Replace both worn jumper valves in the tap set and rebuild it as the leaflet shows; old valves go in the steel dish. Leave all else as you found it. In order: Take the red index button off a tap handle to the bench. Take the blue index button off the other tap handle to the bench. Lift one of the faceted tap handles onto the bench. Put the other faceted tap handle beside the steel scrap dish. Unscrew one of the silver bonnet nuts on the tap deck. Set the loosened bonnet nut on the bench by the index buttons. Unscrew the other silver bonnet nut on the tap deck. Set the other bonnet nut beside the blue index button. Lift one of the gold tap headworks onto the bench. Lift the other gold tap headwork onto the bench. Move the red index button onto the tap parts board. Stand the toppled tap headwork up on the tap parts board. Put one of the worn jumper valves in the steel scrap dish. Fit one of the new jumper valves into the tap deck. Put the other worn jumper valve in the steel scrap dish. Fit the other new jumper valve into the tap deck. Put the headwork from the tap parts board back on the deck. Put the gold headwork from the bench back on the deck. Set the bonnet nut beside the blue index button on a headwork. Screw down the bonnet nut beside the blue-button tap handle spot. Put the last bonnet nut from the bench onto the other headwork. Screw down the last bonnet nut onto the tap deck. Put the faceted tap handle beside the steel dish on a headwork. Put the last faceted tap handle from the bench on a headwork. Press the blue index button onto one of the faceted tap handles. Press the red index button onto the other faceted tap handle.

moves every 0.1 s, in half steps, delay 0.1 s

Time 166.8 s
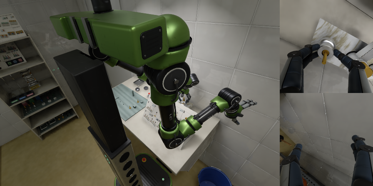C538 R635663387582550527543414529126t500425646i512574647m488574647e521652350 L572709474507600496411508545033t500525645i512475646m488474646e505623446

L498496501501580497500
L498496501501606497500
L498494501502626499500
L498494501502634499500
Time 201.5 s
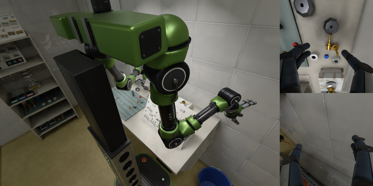C538 R635663387582550527543414529126t500425646i512574647m488574647e522652350 L494712553503600495582501557079t500548645i512451647m488452647e451644464

Lt500488486i500513485m500513485
Lt500489491i500511488m500511489
Lt500489495i500511492m500511494
Lt500490498i500510497m500510498
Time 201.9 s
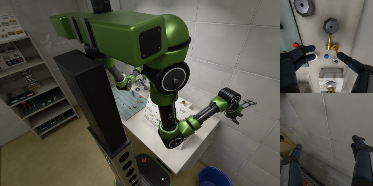C538 R635663387582550527543414529126t500425646i512574647m488574647e522652350 L494712553503600495582501557048t500533631i512467634m488468633e451644464

Lt500494499i500506499m500506499
Lt500496500i500506500m500505500
Lt500498499i500501499m500501499
Lt500495498i500503499m500504499
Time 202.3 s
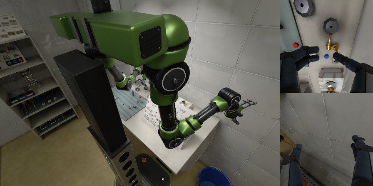C538 R635663387582550527543414529126t500425646i512574647m488574647e522652350 L494712553503600495582501557030t500524629i512476631m488477631e451644464

L500502500t500498499m500502499
L504518502502500499500t500496498i500504499m500504499
L510538508t500502501i500501500m500500501
L510556508
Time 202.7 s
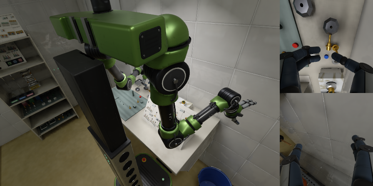C538 R635663387582550527543414529126t500425646i512574647m488574647e522652350 L494713553503600495582500558024t500520628i512479630m488480630e451644465

L509570507
L505586504t500501501m500499500
L503594501
L499584498
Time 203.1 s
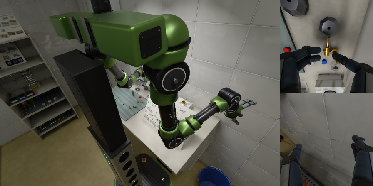C538 R635663387582550527543414529126t500425646i512574647m488574647e522652350 L496723555503600495582500557026t500522629i512479630m488479631e453642469

L499562498
L498540497
L498524497
L498512497
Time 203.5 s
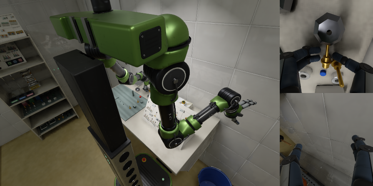C538 R635663387582550527543414529126t500425646i512574647m488574647e522652350 L496735555503600495582500557026t500522629i512479630m488479631e455638475

hold
hold
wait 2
Lt500495500i500504501m500505500
hold
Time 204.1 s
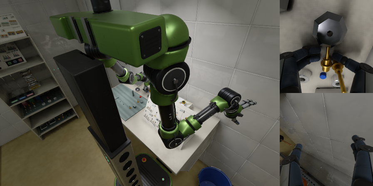C538 R635663387582550527543414529126t500425646i512574647m488574647e522652350 L496736555503600496582500557026t500522629i512479630m488479631e455637476

Li500505500m500505500
Lt500496500i500505500m500505500
L499500498t500496501i500505500m500505500
Lt500496501i500505500m500505500
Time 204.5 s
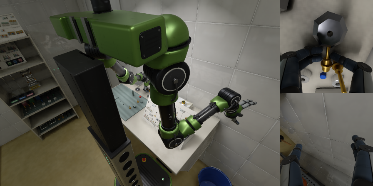C538 R635663387582550527543414529126t500425646i512574647m488574647e522652350 L496736555503600496582500557016t500517629i512484631m488484631e455637476

L499500498t500496501i500505500m500505500
Lt500501500i500505500m500500499
Lt500501500i500505500m500500499
Li500505500
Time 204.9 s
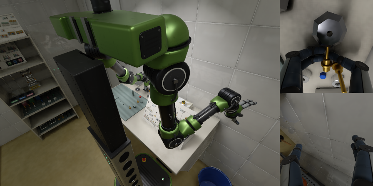C538 R635663387582550527543414529126t500425646i512574647m488574647e522652350 L496736555503600496582500557008t500513630i512489631m488487631e456637476

Lt500499500i500500499m500501500
Lt500497499i500501499m500503499
Lt500495498i500502498m500504498
hold
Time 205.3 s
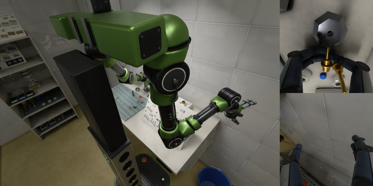C538 R635663387582550527543414529126t500425646i512574647m488574647e522652350 L496736555503600496582500557008t500514629i512491631m488487631e456637476

L498496497
L498492492
L498486492
L498480492
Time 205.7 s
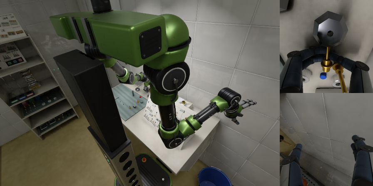C538 R635663387582550527543414529126t500425646i512574647m488574647e522652350 L496736555503600496582500557006t500513629i512491630m488487630e455638476

L498474497
L498474497
L498470497
L498462497
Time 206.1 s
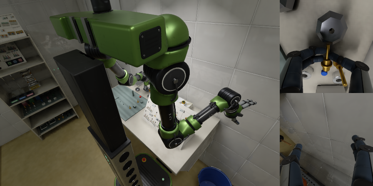C538 R635662387582550527543414529126t500425646i512574647m488574647e522652350 L496733554503600496582500557006t500513629i512492630m488487630e454640472

L497456495
L494452494
L495448496
L495448496
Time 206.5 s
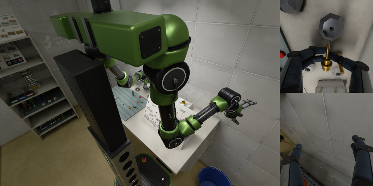C538 R635663387582550527543414529126t500425646i512574647m488574647e522652350 L496728554503600496582500557006t500513629i512492630m488487630e453642469

L497456495
L498470497
hold
hold
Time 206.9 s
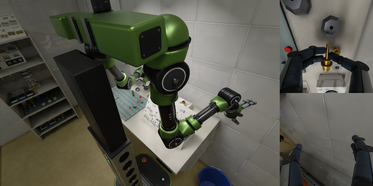C538 R635663387582550527543414529126t500425646i512574647m488574647e522652350 L495721553503600496582500557006t500513629i512492630m488487630e452643466

hold
hold
B500504500
B500514500
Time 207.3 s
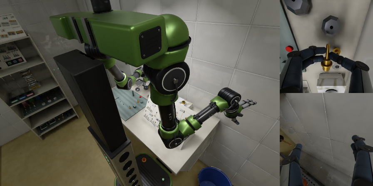C538 R635663387582550527543414529126t500425646i512574647m488574647e522652350 L495720553503600496582500557006t500513629i512492630m488487630e452643466

B500528500
B501541500
B501551500
B501555500
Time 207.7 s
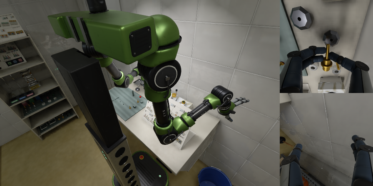C538 R627663396582550527543414528126t500425646i512574647m488574647e514652357 L487720562503600496582500557006t500513629i512492630m488487630e445643474

B501555500
B501550500
B501540500
B501526500
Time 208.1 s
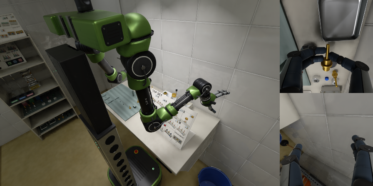C538 R610662414582550527543414529126t500425646i512574647m488574647e499652374 L470721580503600495582500557006t500513629i512492630m488487630e429643490

B501512500
hold
hold
hold
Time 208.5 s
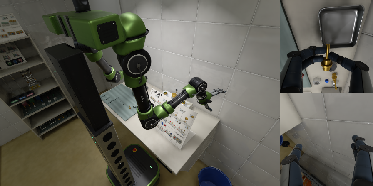C538 R608663417582550527543414529126t500425646i512574647m488574647e495652380 L468720583503600496582500557006t500513629i512492630m488487630e425644495

hold
hold
hold
hold
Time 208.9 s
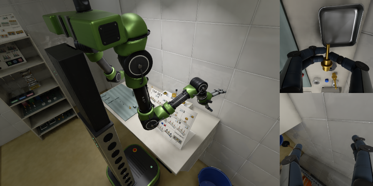C538 R608662417582550527543414529126t500425646i512574647m488574647e495652379 L468720583503600496582500557006t500513629i512492630m488487630e425643496

hold
hold
L494490501509508499500
L485484509519516496500
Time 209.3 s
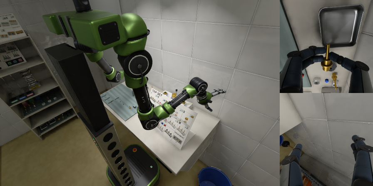C538 R608663417582550527543414529126t500425646i512574647m488574647e495652380 L468720583503600496582500557006t500513629i512492630m488487630e425643496

L472484512531530493500
L461486512540540493500
L455492506546546496500
L454496502551546495500
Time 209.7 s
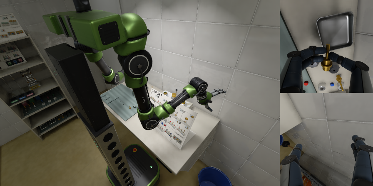C538 R608662417582550527543414529126t500425646i512574647m488574647e495652380 L464718585506599511590489543006t500513629i512492630m488487630e422646491

L456498496554546496500
L456498493556544497500
L457496491561540496500
L458494488562538495500
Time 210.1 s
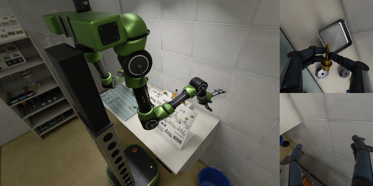C538 R608663417582550527543414529126t500425646i512574647m488574647e495652380 L458718586514592536597479515006t500513629i512492630m488487630e417649482

L457490483563532497500
L458488481566528498500
L455484476568522501500
L455482471571518502500
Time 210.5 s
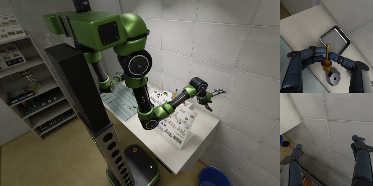C538 R608662417582550527543414529126t500425646i512574647m488574647e495652380 L451717584524576561597477491006t500513629i512492630m488487630e413652471

L450480467572512504500
L447480462571506506500
L441482456571500509500
L435484450570494512500
